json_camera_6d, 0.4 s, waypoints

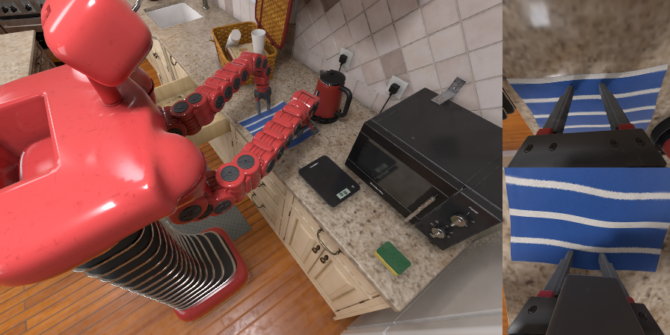R 209 -139 1150, -6 47 88, 84 -46 30, 50. L 69 -303 1272, 10 65 75, 84 -46 29, 50. Camera 1811, -4 -59 -81
{"right": {"position": [0.209, -0.139, 1.150], "rotation": [-0.542, -0.758, 0.363, 0.839, -0.456, 0.298], "gripper": 0.050}, "left": {"position": [0.069, -0.303, 1.272], "rotation": [-0.538, -0.600, 0.592, 0.838, -0.460, 0.295], "gripper": 0.050}}

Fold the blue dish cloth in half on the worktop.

{"right": {"position": [0.208, -0.137, 1.154], "rotation": [-0.530, -0.763, 0.371, 0.846, -0.448, 0.288], "gripper": 0.050}, "left": {"position": [0.070, -0.298, 1.276], "rotation": [-0.549, -0.594, 0.588, 0.830, -0.469, 0.301], "gripper": 0.050}}
